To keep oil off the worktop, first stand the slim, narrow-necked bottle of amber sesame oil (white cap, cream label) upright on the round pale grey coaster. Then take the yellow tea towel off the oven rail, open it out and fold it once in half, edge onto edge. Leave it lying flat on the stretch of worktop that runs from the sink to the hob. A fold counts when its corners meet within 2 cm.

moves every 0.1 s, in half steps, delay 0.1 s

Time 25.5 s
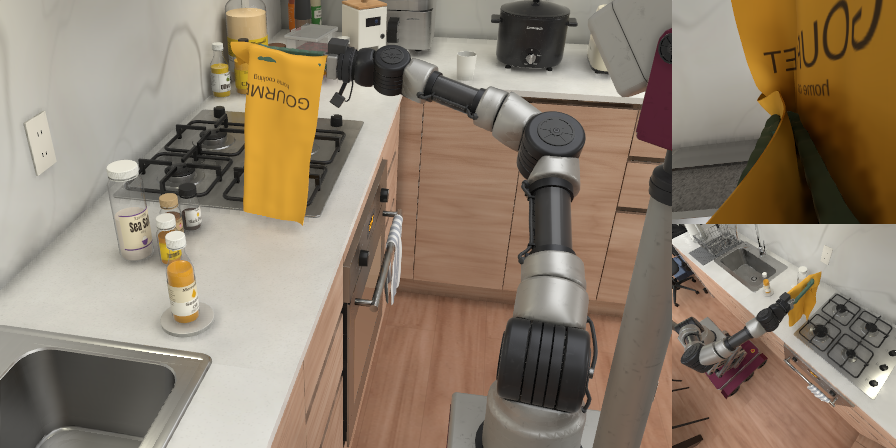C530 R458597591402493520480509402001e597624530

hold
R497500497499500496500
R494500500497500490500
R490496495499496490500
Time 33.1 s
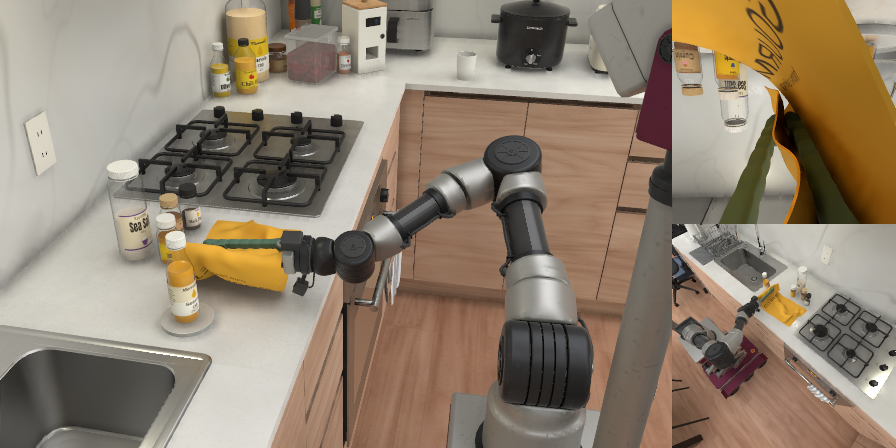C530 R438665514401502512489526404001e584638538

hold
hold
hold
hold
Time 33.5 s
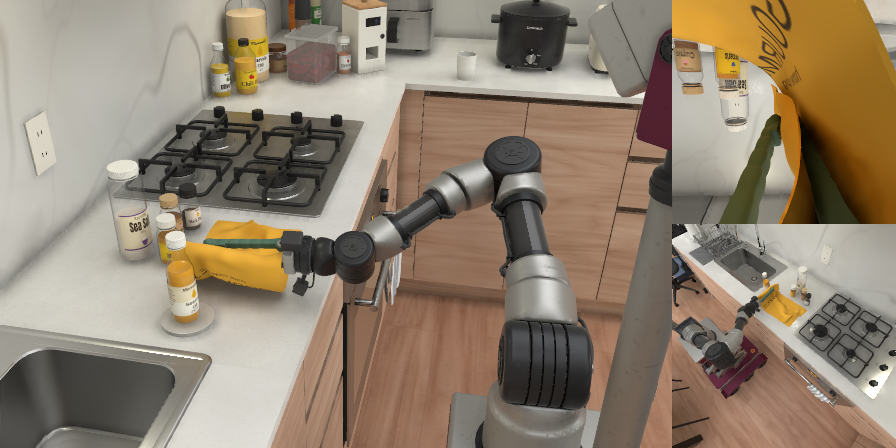C530 R438665514401502512489526404001e584638538

hold
hold
hold
hold
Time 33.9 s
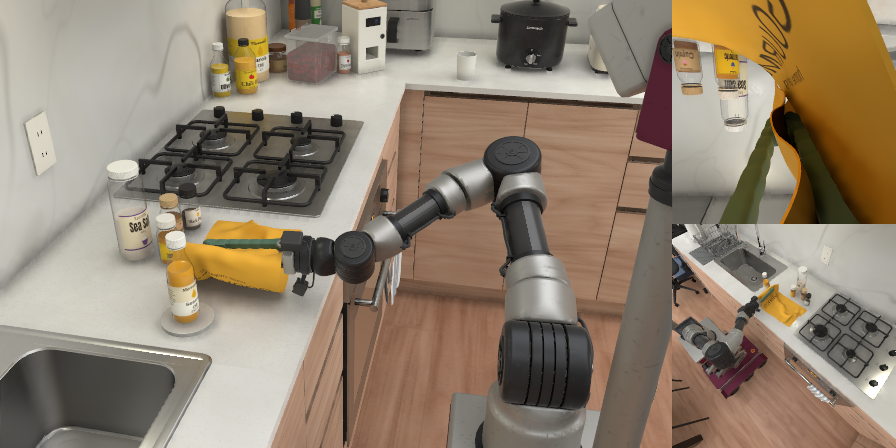C530 R438665514401502512489526404001e584638538

hold
hold
hold
hold
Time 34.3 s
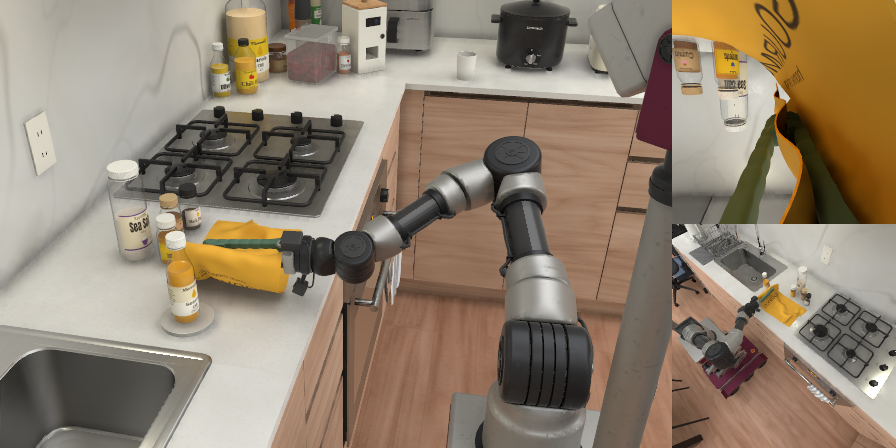C530 R438665514401502512489526404001e584638538

hold
hold
hold
hold
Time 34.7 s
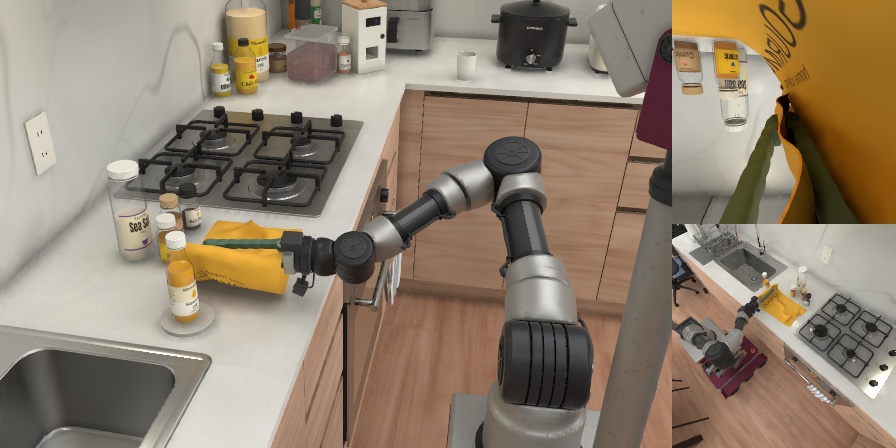C530 R438665514401502512489526404001e584638538

hold
hold
hold
hold
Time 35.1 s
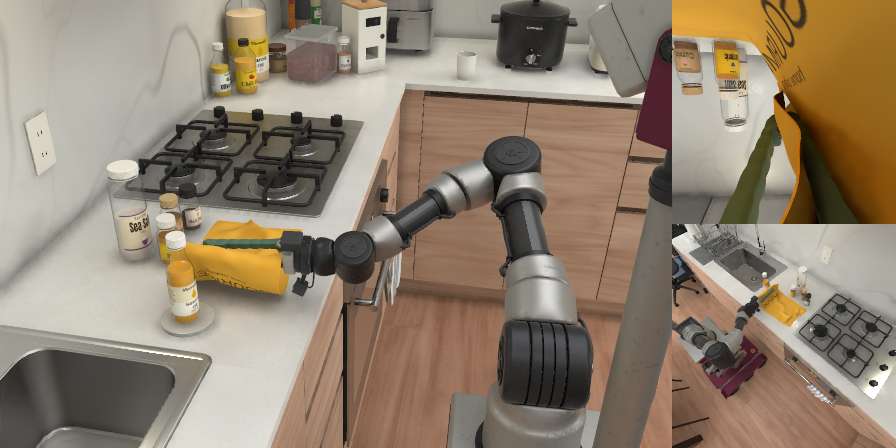C530 R438665514401502512489526404001e584638538

hold
hold
hold
hold
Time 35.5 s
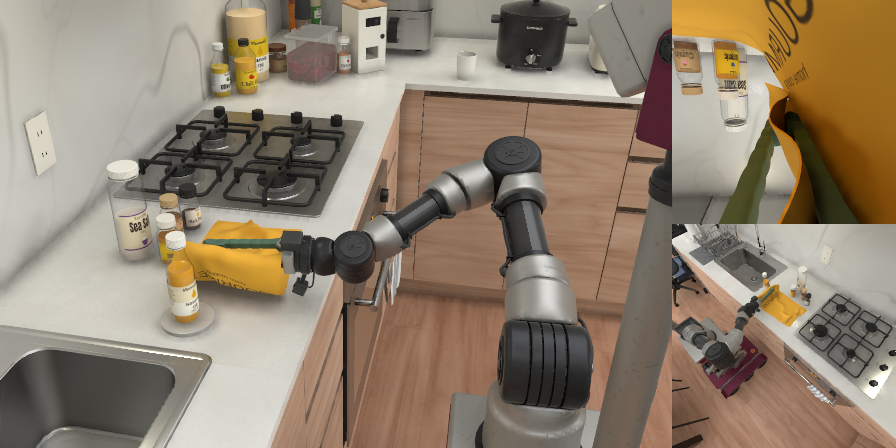C530 R438665514401502512489526404001e584638538

hold
hold
hold
hold
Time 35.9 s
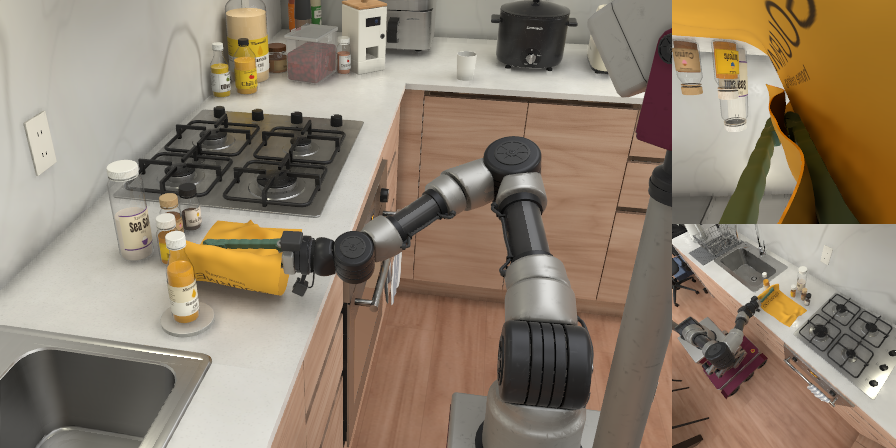C530 R438665514401502512489526404001e584638538

hold
hold
hold
hold
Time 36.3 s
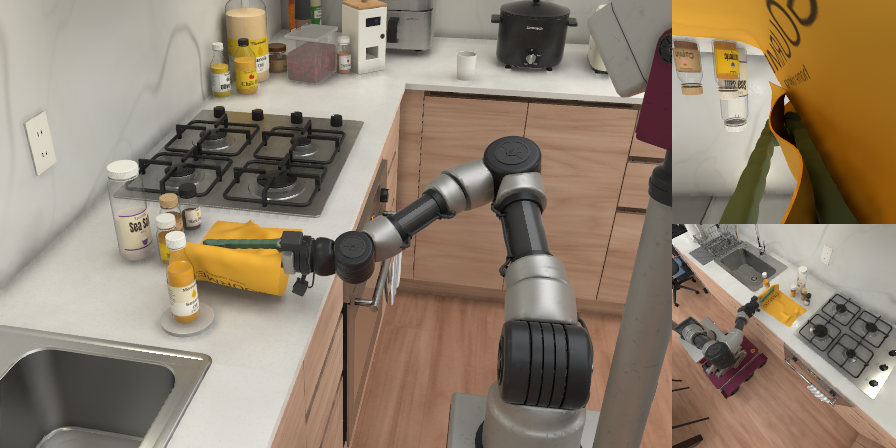C530 R438665514401502512488526404001e584638538

hold
hold
R503476495497500503500
R504452489495500504500
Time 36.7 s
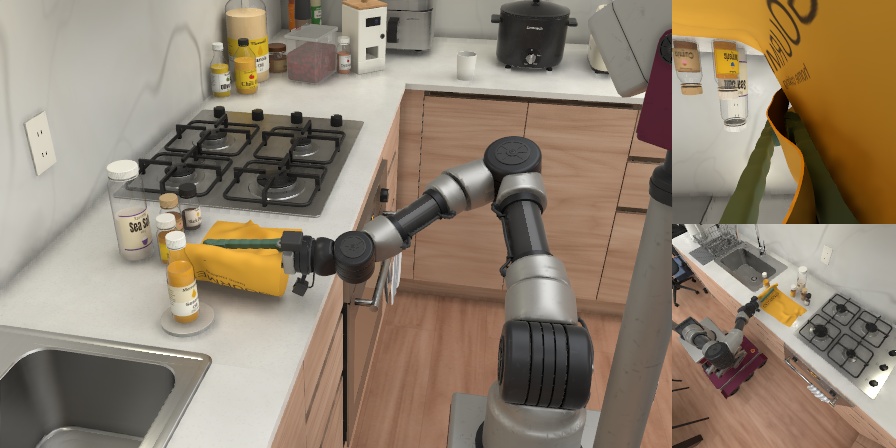C530 R438665514401502512489526404001e584637538

R504438486494500502500
R502444487
R503484497503500503500e469496500
R504528507508500503500
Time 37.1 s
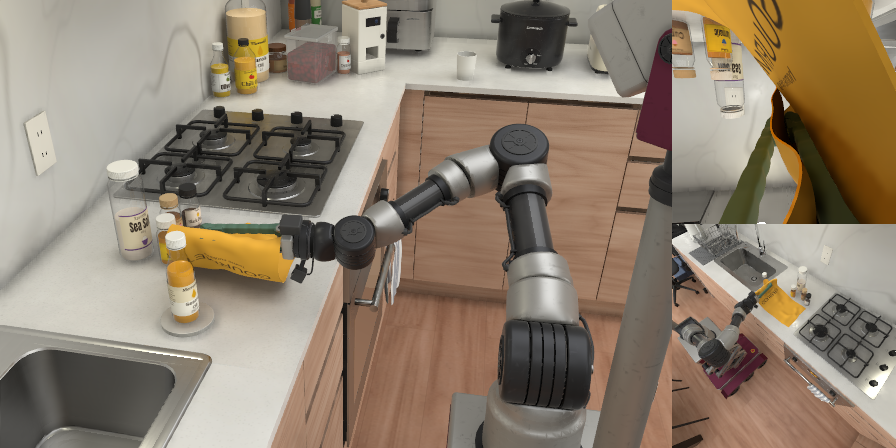C530 R438654512401501512488523403001e585630535

R503548510510500502500
R503544510508500501500
R504526505504500499500
hold
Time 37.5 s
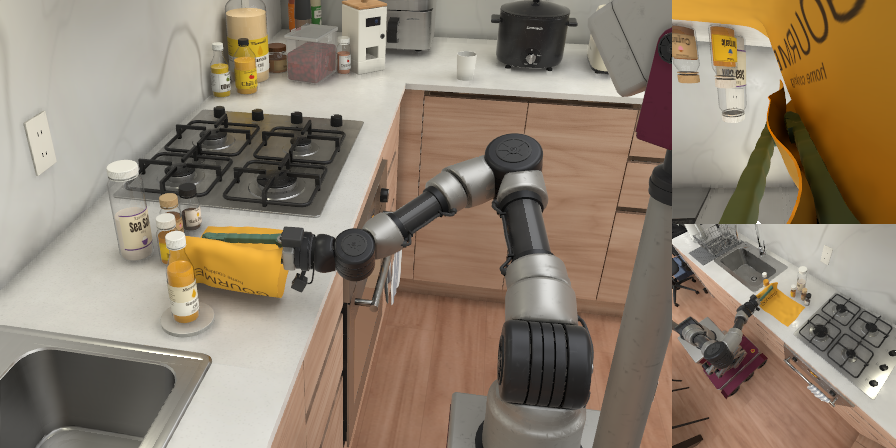C530 R438663514401499512488529405001e584639538

hold
hold
hold
hold
